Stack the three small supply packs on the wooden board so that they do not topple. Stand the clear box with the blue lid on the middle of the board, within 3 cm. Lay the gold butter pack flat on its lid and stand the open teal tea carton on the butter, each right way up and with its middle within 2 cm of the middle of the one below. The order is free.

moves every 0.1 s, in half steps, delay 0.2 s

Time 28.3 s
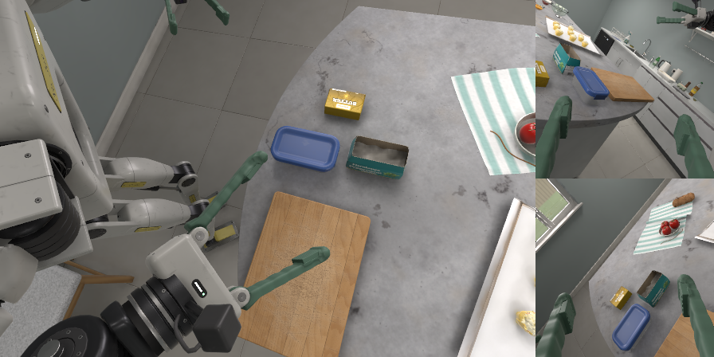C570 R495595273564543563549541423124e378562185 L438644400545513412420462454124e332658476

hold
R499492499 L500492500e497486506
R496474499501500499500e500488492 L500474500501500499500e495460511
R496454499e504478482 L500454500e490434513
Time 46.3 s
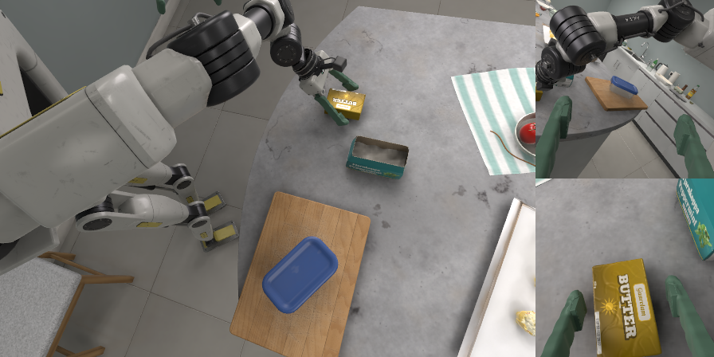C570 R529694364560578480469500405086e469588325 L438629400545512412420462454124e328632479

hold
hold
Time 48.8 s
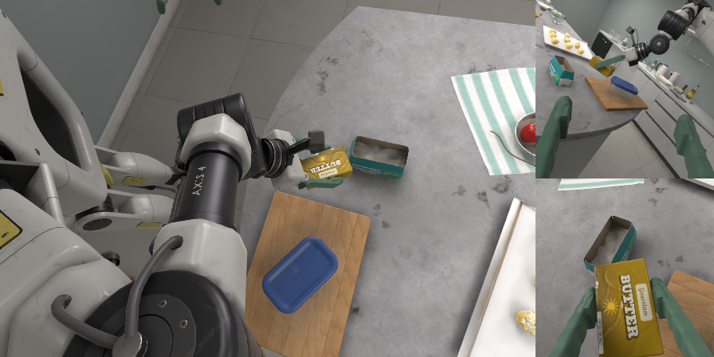C570 R510658304560578519531500405061e475556225 L438629400545512412420462454124e328632479

R481498439500484500500
R482498441500486500500
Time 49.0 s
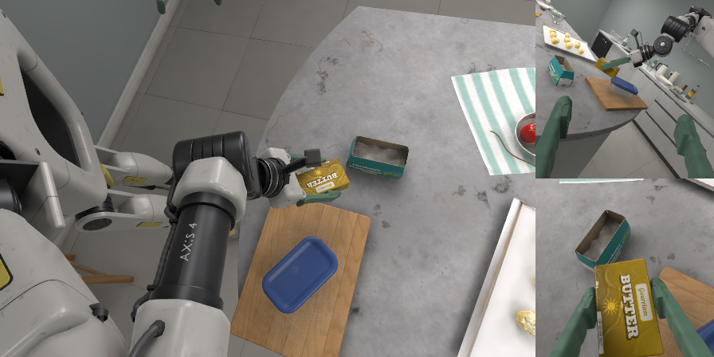C570 R507658297559578522536500407061e468562211 L438629400545512412420462454124e328632479

R481500442500486500500
R481500445500486500500
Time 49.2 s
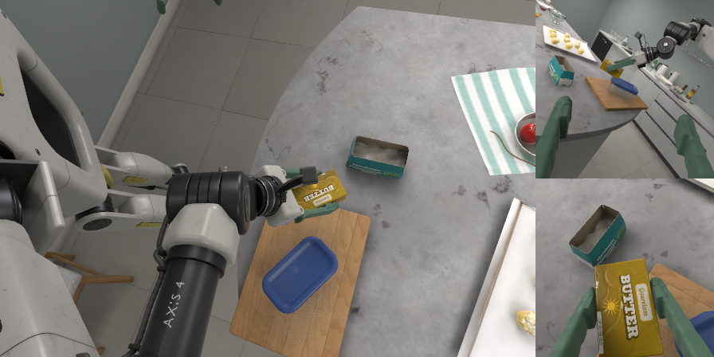C570 R506658291557578526541500409061e458569199 L438629400545512412420462454124e328632479

R481500445500486500500
R479502441500486500500e392576439
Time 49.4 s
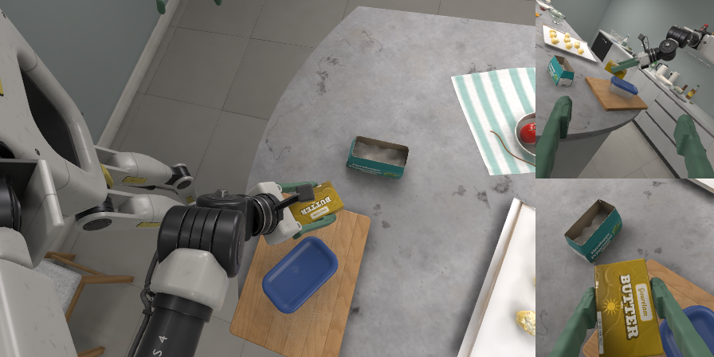C570 R504658286556578528545500411061e453573193 L438629400545512412420462454124e328632479

R478506434500486500500e383564445
R476510424500486500500e376548455
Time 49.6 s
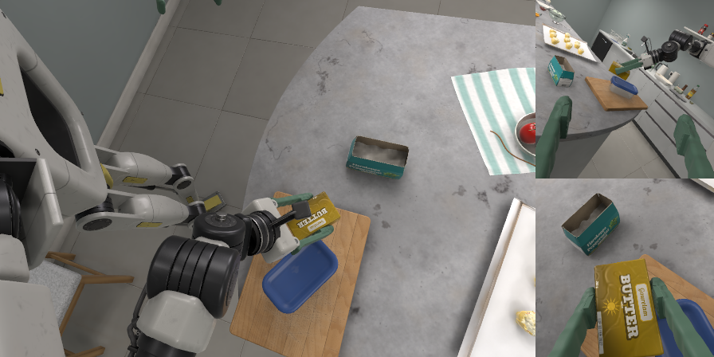C570 R502658280555578531550500413061e441582185 L438629400545512412420462454124e328632479

R476514424500484500500e383540465
R476526424499484499500
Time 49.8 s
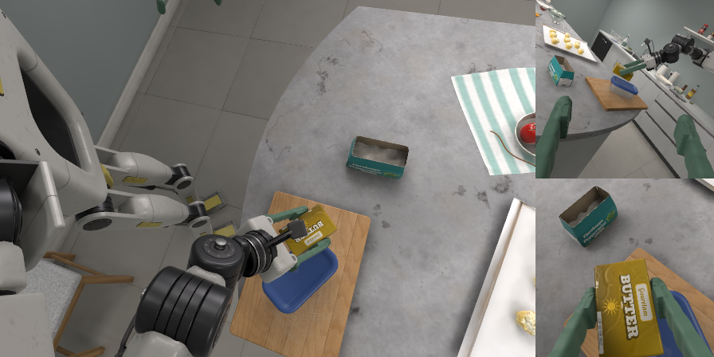C570 R499659271552578535555500417061e422592177 L438629400545512412420462454124e328631479

R482532441499488499500
R487540459500490500500
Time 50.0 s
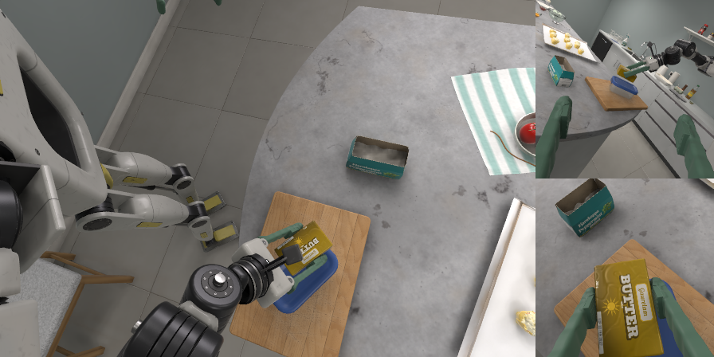C570 R496661263550578538560500420061e410596174 L438629400545512412420462454124e328632479

R493538479
R498532490500496500500
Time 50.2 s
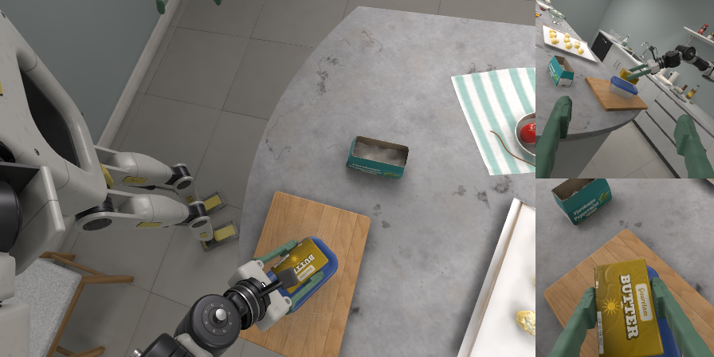C570 R494664257549578540564500423061e404598174 L438629400545512412420462454124e328632479

R500518497e500510503
Re501504501
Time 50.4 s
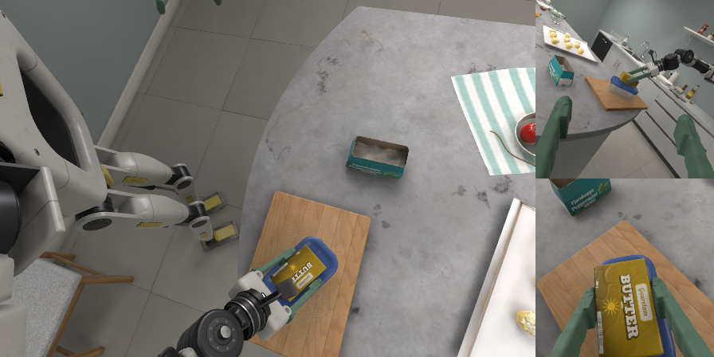C570 R494669255548578541565500424061e402598174 L438629400545513412420462454124e328632479

hold
hold
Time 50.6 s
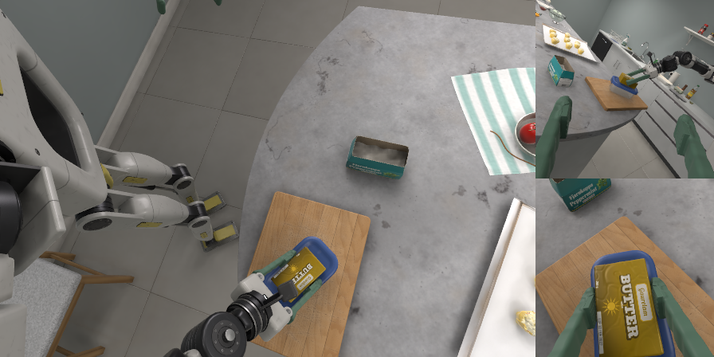C570 R494670255547578541566500425061e402599174 L438629400545513412420462454124e329632479

hold
hold
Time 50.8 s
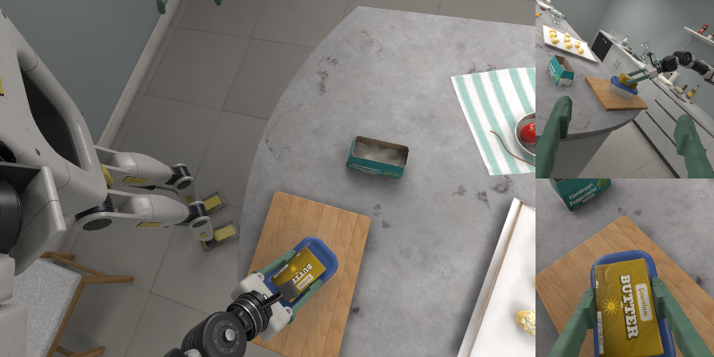C570 R494670255548578541566500425061e402599174 L438629400545512412420462454124e329632479

R500500500
R500504500
R500508500
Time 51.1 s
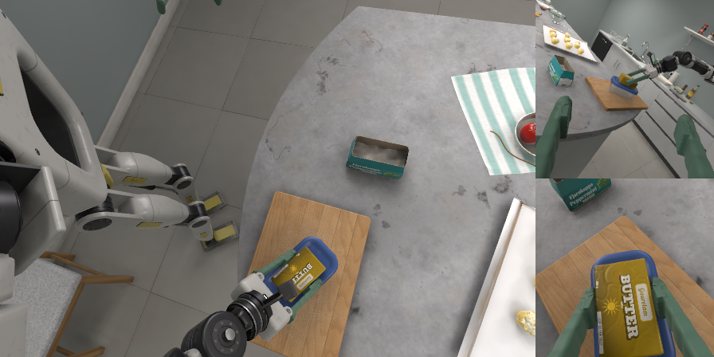C570 R494670255548578541566500425061e402599174 L438629400545513412420462454124e328632479

R500510500
R500512500
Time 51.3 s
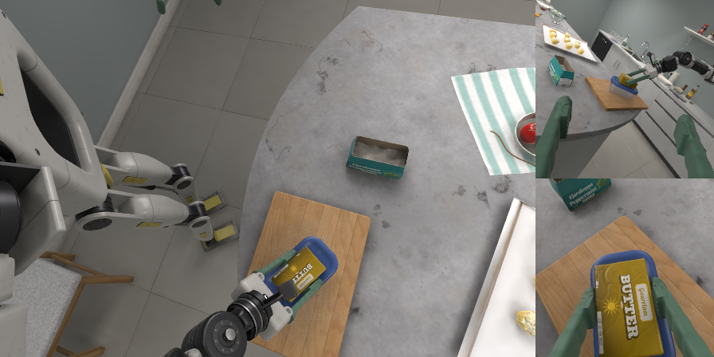C570 R494671255548578541566500425061e403599174 L438629400545513412420462454124e328632479

R500510500
R500498500
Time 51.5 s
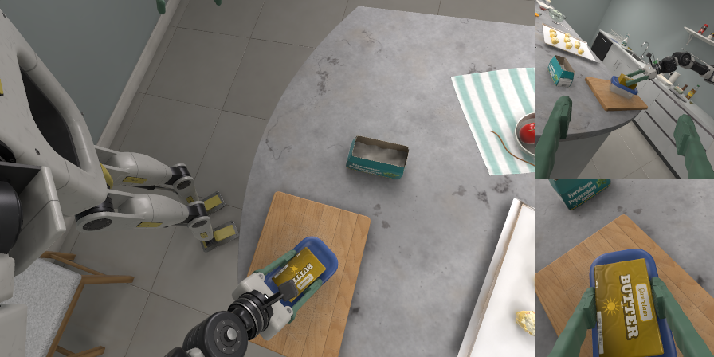C570 R494672255548578541566500425061e403599174 L438629400545513412420462454124e328632479

hold
hold
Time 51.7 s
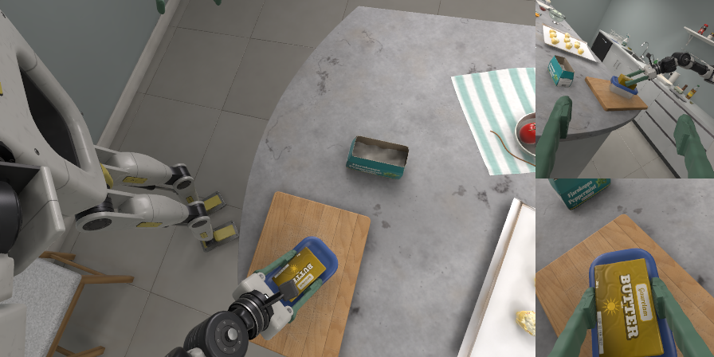C570 R494672255548578541566500425061e403599174 L438629400545512412420462454124e328632479

hold
hold
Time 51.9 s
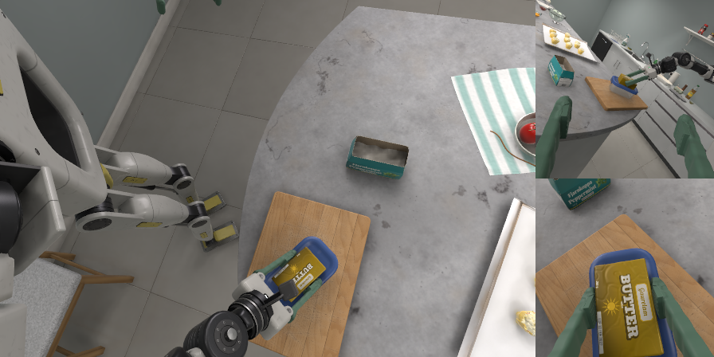C570 R494672255548578541566500425061e403598174 L438629400545512412420462454124e329632479

hold
R500500500500500500529
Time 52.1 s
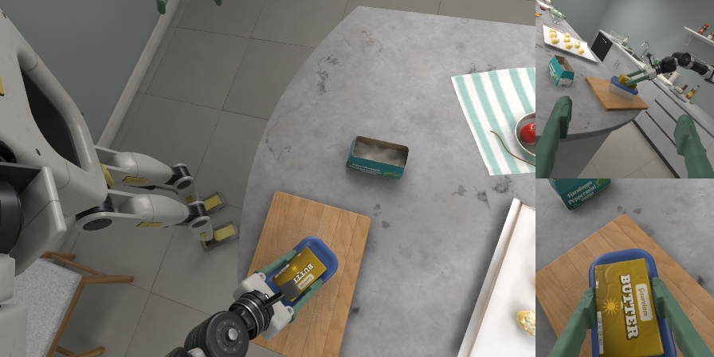C570 R494672255548578541566500425061e403598174 L438629400545513412420462454124e329632479

hold
hold
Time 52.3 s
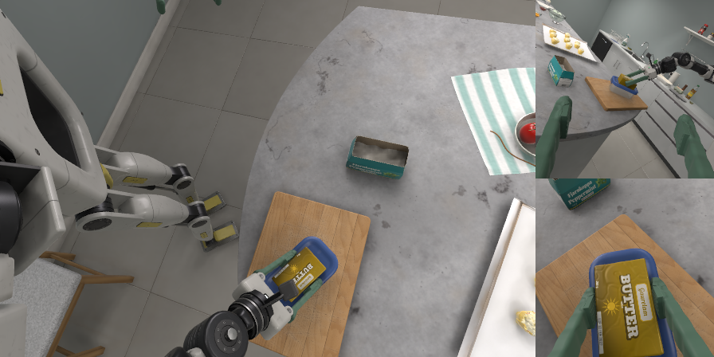C570 R494672255548578541566500425061e403598174 L438629400545512412420462454124e328632479

hold
hold
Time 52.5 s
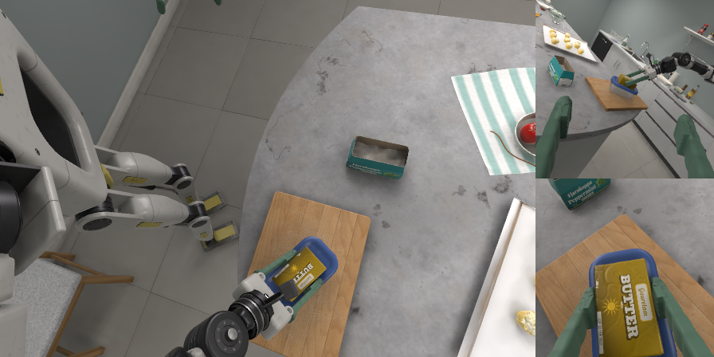C570 R494672255548578541566500425064e403598174 L438629400545512412420462454124e328632479

hold
hold
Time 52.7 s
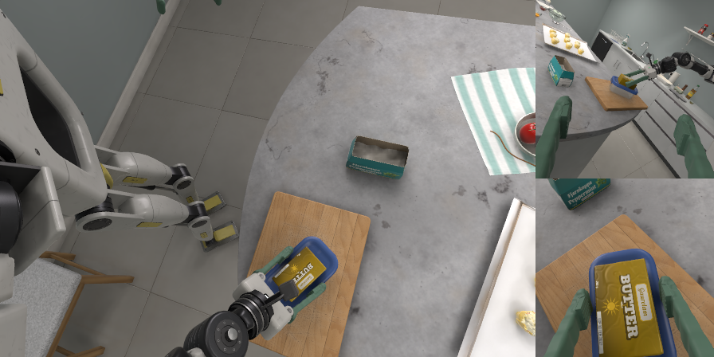C570 R494672255548578541566500425090e403598174 L438629400545512412420462454124e328632479

hold
R500478500
R500456503
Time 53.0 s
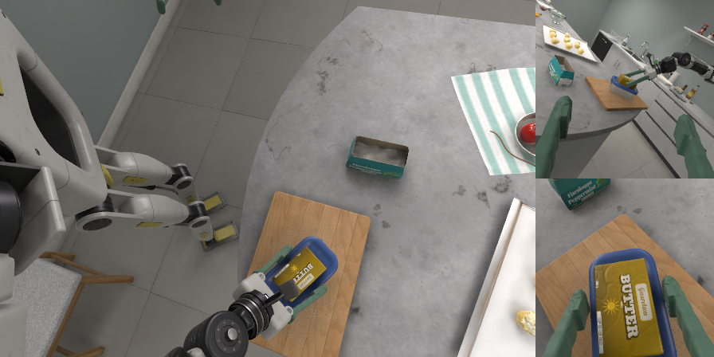C570 R494672255548578541566500425090e403598174 L438629400545512412420462454124e328632479

R510440518500504500500e528486502
R525436538499510499500e558482506
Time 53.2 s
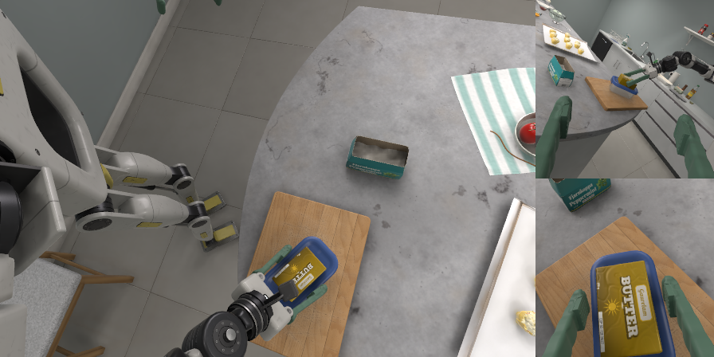C570 R494667255548578541566500424090e403597174 L438629400545512412420462454124e328632479

R539456557499518499500e595470514
R548482569501524499510e615460525
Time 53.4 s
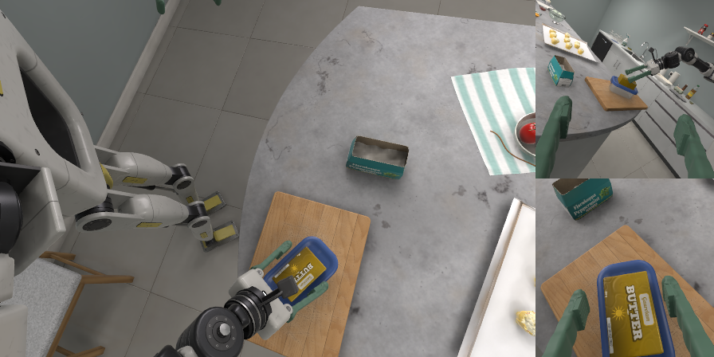C570 R496661259549577539563499422090e408596174 L438629400545512412420462454124e328632479

R548496571501528499500e629454536
R542504563500526497500
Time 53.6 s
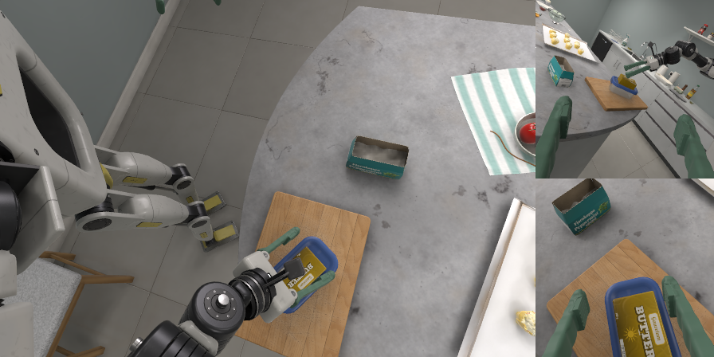C570 R502658266553577535556499417090e420591176 L438629400545512412420463454124e329632479

R542498557500526494500
R535510553500526497500
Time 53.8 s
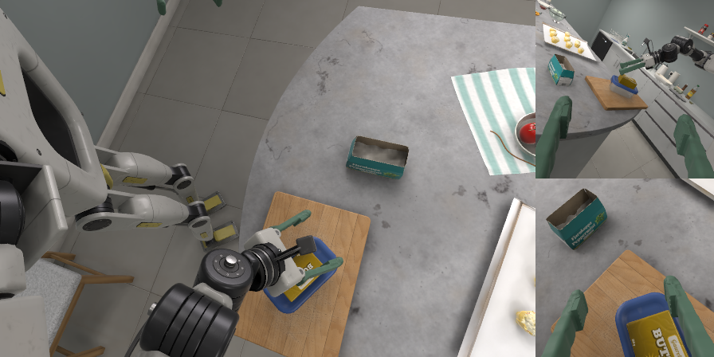C570 R505658272556577531549499413099e428589179 L438629400545513412420462454124e329632479

R538508556500526497500e623450591
R538510556501526499500e615462606
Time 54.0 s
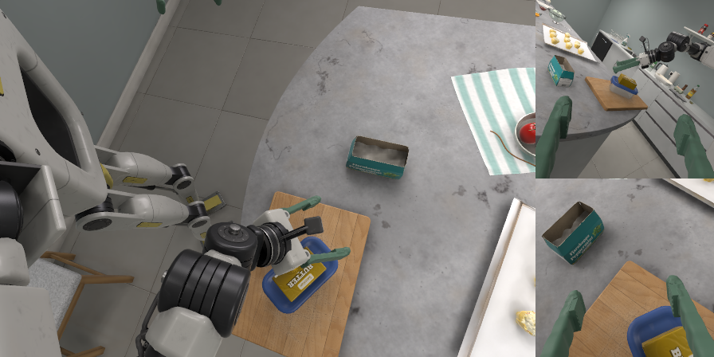C570 R510659279561576524539498408100e448579189 L438629400545513412420462454124e329632479

R535510556501528499500
R535508553501528496500
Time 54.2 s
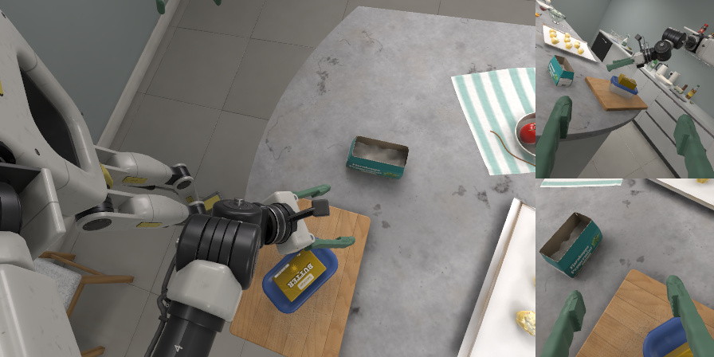C570 R514660285563576518530498405100e460575200 L438629400545513412420462454124e329632479

R536506555500526497500
R538508556500528497500
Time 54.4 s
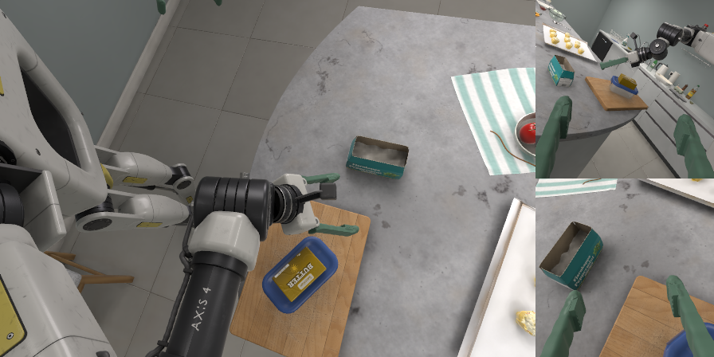C570 R518661291565575512520499402100e471572213 L438629400545513412420462454124e329632479

R538508556500530497500
R542512560499530496500
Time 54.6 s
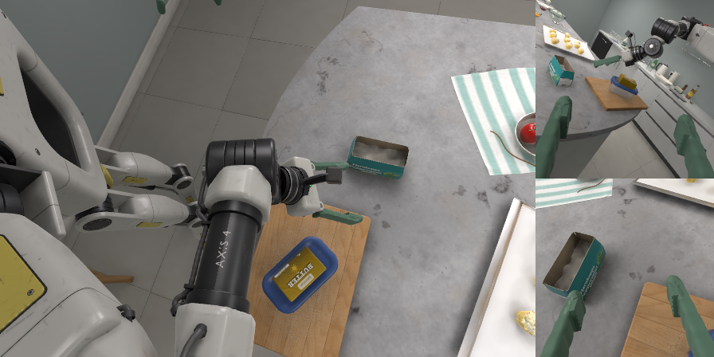C570 R522662297567574506510499401100e479569227 L438629400545513412420462454124e329632479

R546514567499532496500e538496656
R546518573500534497500e525506655
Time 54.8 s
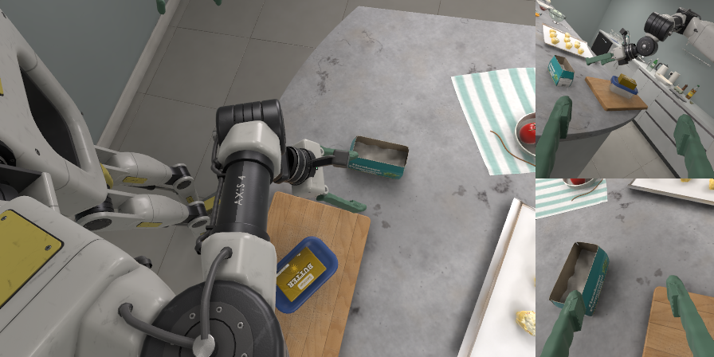C570 R527663303568573499500499400100e484568243 L438629400545513412420462454124e329632479

R546520576500534497500e512508651
R544526570500530497500e501502643
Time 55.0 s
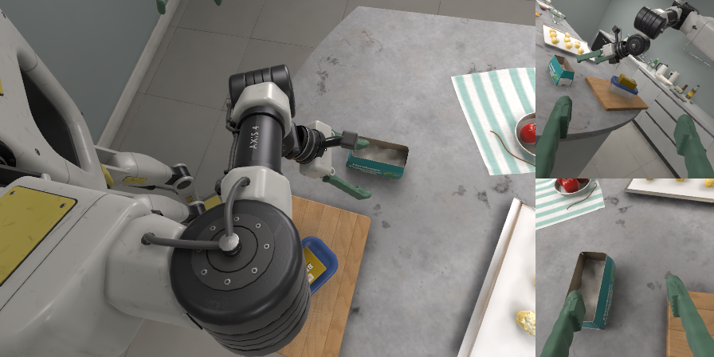C570 R532665311568572491487499401100e487569259 L438629400545513412420462454124e329631479

R536524555500522497500e493500613
R525518535500514497500e491506569
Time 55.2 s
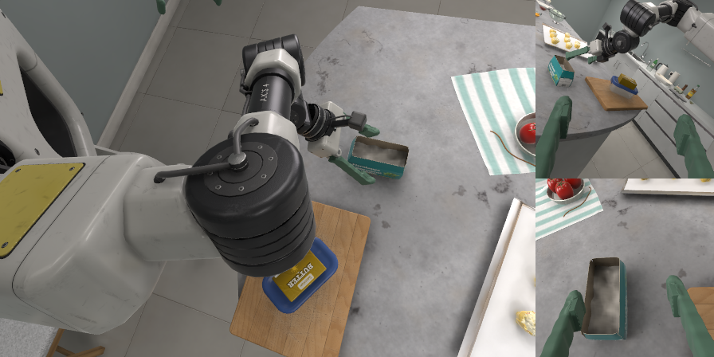C570 R537668318567572483476499403100e487569275 L438629400545513412420462454124e329632479

R510510515501506499500
hold
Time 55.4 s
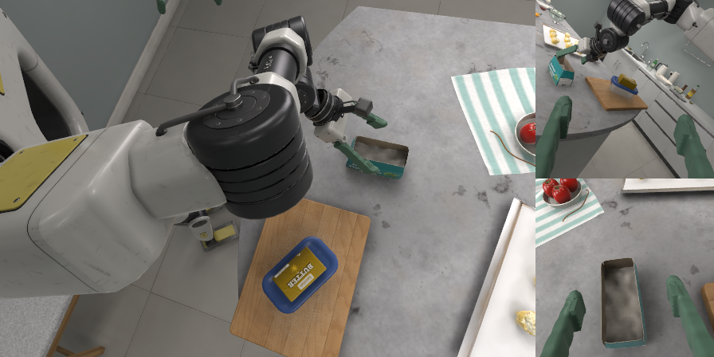C570 R540670323567571479470499405100e486570283 L438629401545512412420462454124e329632479

hold
hold
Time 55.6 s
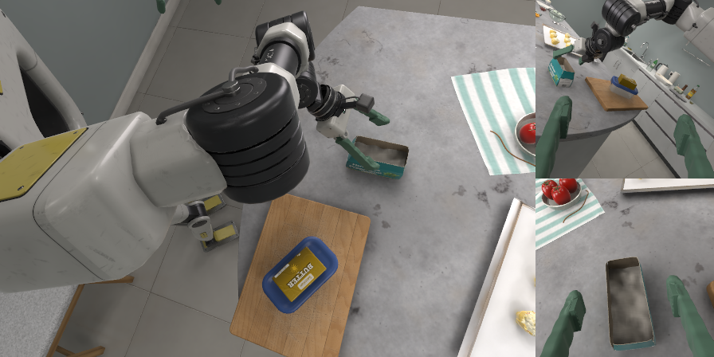C570 R540670324567571479469500405100e486570284 L438629400545512412420462454124e328631479

hold
R507518498
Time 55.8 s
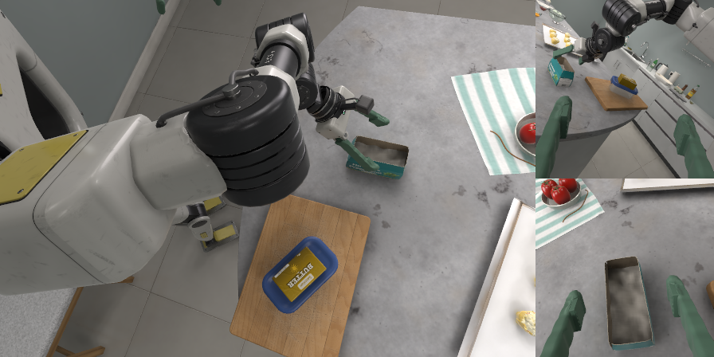C570 R540670323567571479470500405100e486571284 L438629400545513412420462454124e328631479

R514538494
R518556493
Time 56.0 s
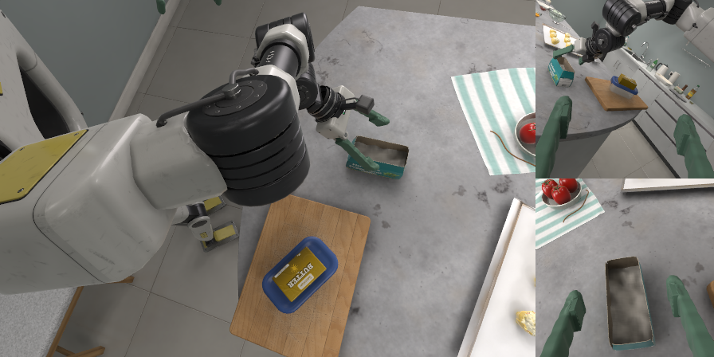C570 R540671323567571479470500405100e486571284 L438629400545512412420462454124e328631479

R520558494
R517552494
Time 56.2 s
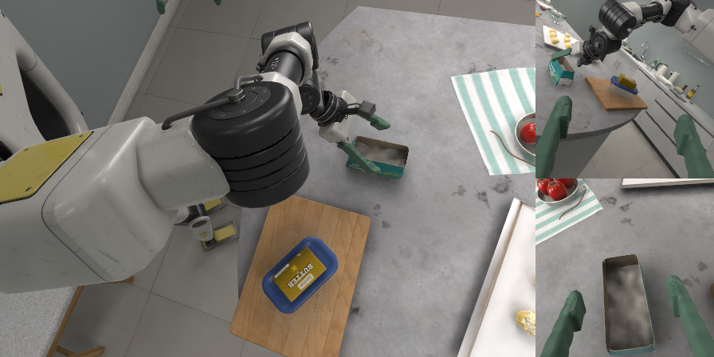C570 R542677322567571479469500405100e487575284 L438629400545513412420462454124e328632479

R514542494
R511530497
